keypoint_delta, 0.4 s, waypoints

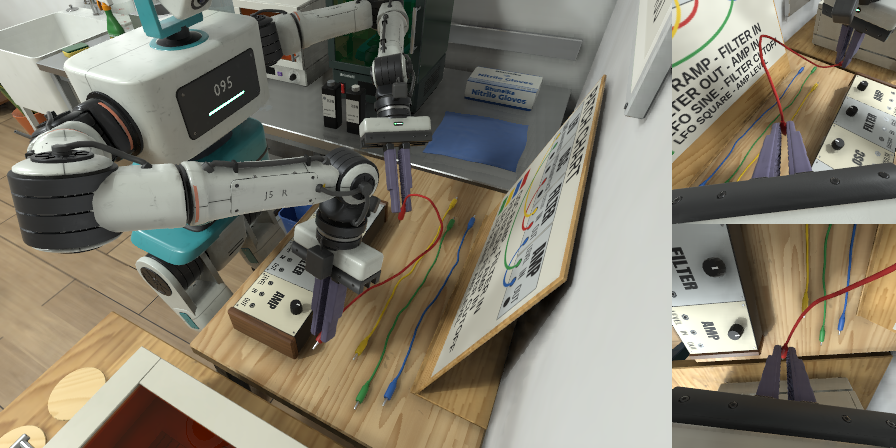R -43 560 349, -18 95 -27, 75 -5 -66, 10. L 102 516 584, 5 70 -71, -98 -10 -16, 10. Base. Camera 657, -3 69 72, 100 4 0

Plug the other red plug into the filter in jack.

R499477495530509531512510540 L500493490506504506486504503
